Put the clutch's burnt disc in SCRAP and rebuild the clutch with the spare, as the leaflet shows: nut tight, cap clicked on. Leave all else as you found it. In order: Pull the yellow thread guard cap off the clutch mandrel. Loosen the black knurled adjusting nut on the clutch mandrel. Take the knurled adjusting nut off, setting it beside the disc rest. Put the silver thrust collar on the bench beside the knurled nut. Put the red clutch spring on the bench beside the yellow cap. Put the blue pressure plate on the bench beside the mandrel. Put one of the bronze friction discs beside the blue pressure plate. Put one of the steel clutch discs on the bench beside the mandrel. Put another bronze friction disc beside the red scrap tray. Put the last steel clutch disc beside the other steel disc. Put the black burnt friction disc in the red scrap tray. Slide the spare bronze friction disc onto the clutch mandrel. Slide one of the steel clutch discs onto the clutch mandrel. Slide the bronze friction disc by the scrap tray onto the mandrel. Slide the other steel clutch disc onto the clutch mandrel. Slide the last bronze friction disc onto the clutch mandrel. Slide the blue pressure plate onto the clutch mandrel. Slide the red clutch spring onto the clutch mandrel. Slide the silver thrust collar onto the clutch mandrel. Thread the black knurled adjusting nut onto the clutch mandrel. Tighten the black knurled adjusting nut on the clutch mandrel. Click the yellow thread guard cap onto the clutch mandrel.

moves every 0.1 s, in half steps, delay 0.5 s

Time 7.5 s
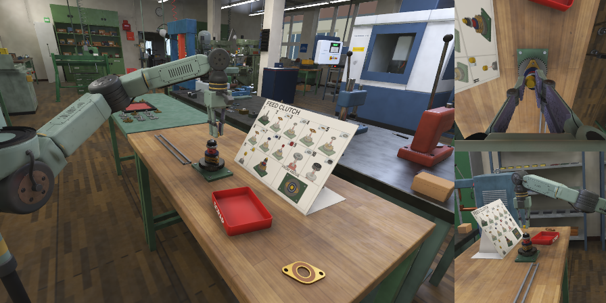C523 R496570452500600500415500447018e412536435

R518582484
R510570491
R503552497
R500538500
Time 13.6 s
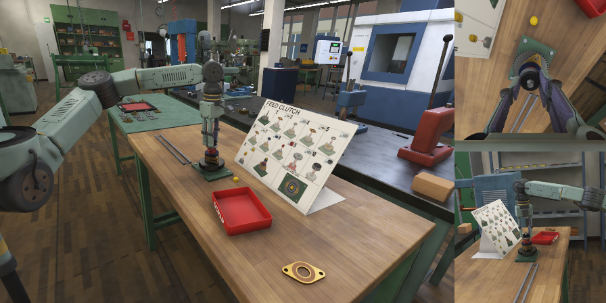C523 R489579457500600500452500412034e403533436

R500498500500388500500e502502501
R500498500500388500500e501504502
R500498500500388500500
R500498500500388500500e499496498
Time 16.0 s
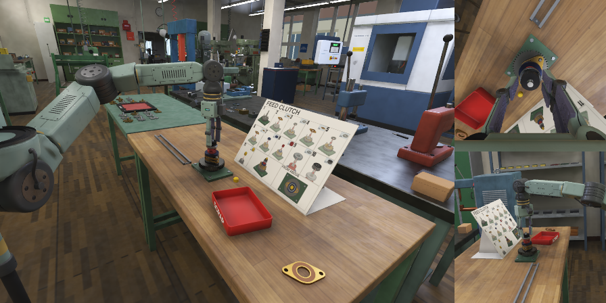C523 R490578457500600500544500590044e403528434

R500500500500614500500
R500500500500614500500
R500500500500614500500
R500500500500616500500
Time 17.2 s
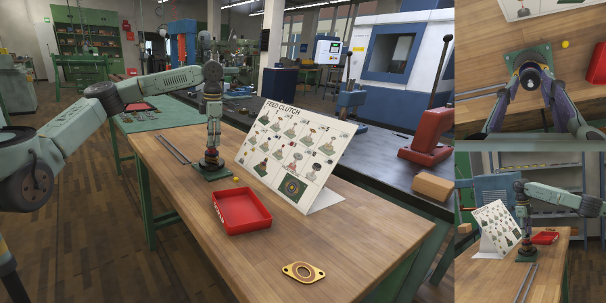C523 R489578457500600500522500402042e404541439

R500500500500612500500e497492497
R500500500500612500500
R498500501500616500500
R500502500500616500500
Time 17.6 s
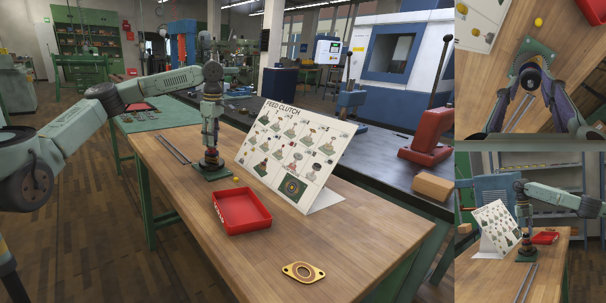C523 R490578457500600500443500418042e404541439

R500502500500614500500e498492499
R500498500500614500500e496482495
R500498500500606500500
R500500500500568500500
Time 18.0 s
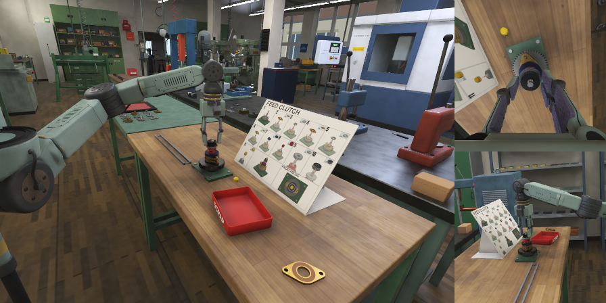C523 R490578457500600500401500485042e404542439

R500500500500526500500
R500500500
hold
R500502500500496500486
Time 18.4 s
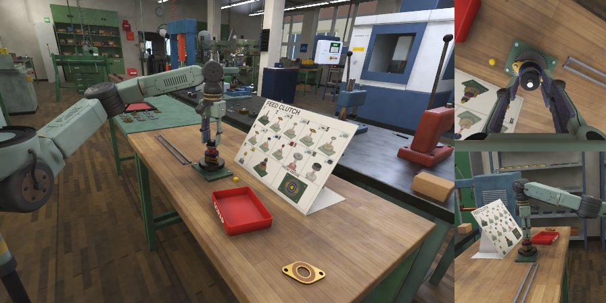C523 R489578457500600500423500563042e404541439

R500500500500482500500
R500500500500464500500
R500498500500432500500
R500500500500402500500
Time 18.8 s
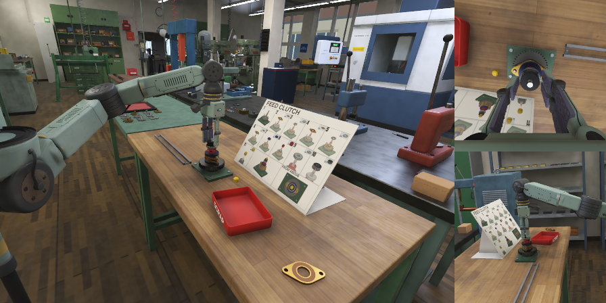C523 R490578457500600500437500578042e405542439

R500500500500388500500
R500500500500386500500
R500500500500386500490
R500500500500386500500
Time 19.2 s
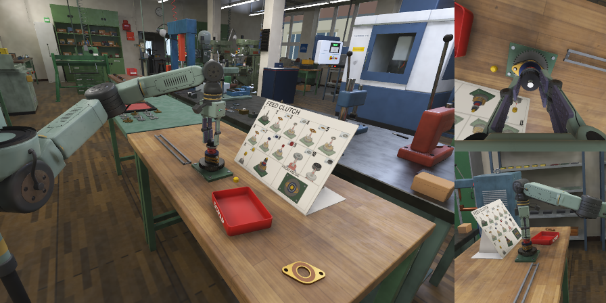C523 R490579457500600500428500569035e405542439

R500498500500386500500
R500498500500384500500
R500498500500384500500
R500498500500386500500e498472488
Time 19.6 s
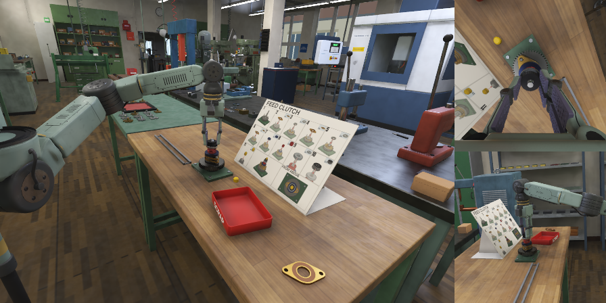C523 R490579457500600500400500491034e404539438

R500498500500386500500
R500498500500386500500e502496499
R500498500500384500500
R500498500500384500500e501504502
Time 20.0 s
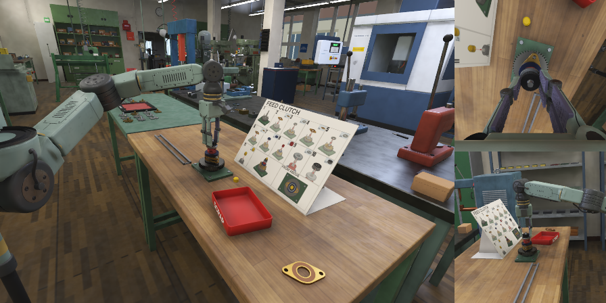C523 R490578457500600500439500421034e403535437

R500498500500384500500e502504501
R500498500500384500500
R500498500500388500500e502502501
R500498500500386500500
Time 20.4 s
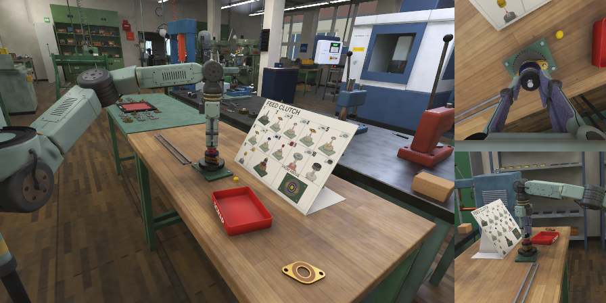C523 R489578457500600500516500401034e403531435

R500498500500384500500
R500498500500386500500e501504502
R500498500500386500500
R500498500500386500500e500500500
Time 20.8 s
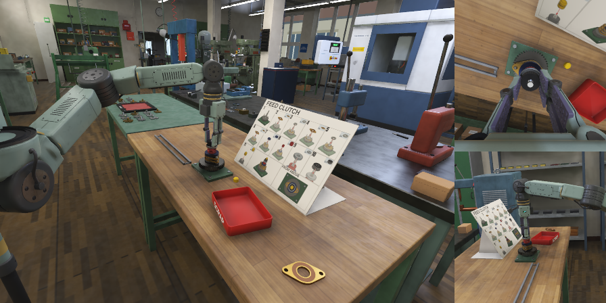C523 R489578457500600500584500445034e403531435

R501498502500386500500e502504501
R501498502500386500500
R501498502500386500500
R500498500500396500500
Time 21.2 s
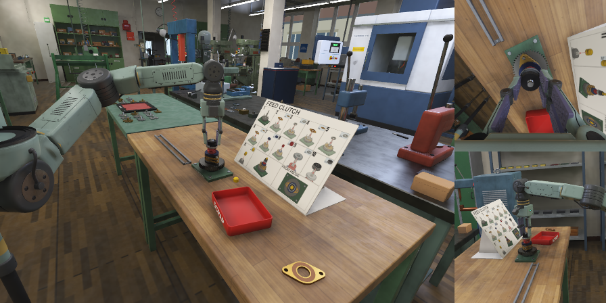C523 R489578457500600500597500525034e403531435

R500498500500432500500
R500498500500472500500
hold
hold
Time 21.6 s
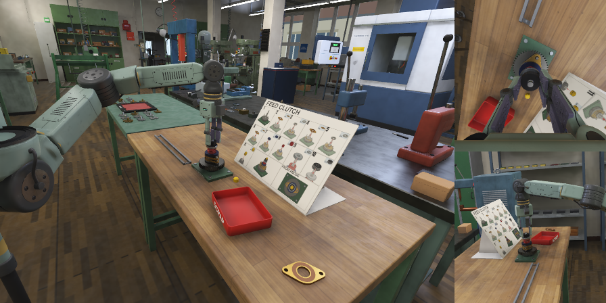C523 R490578457500600500547500588034e403531435

hold
hold
hold
R498496501
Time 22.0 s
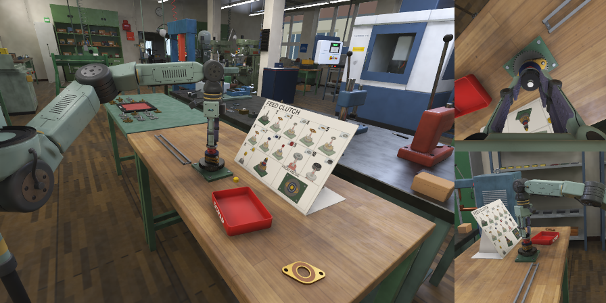C523 R490578457500600500509500600034e403528433

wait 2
R500496500500516500510
R500496500500536500508
R498496501500568500500
R498500501500598500500e500528513
R500502500500610500500
R500502500500614500500
R502500499500612500500
R500502500500614500500
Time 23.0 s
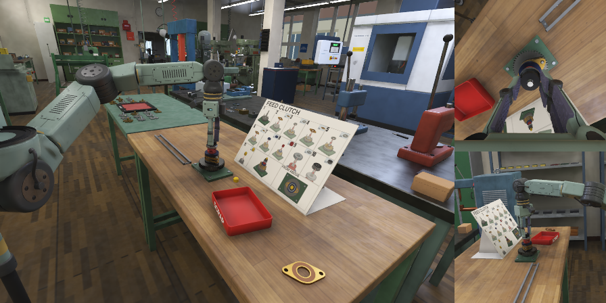C523 R490578457500600500520500598038e403528434

R500502500500614500500
R500500500500614500500
R500500500500614500500
R500500500500614500500
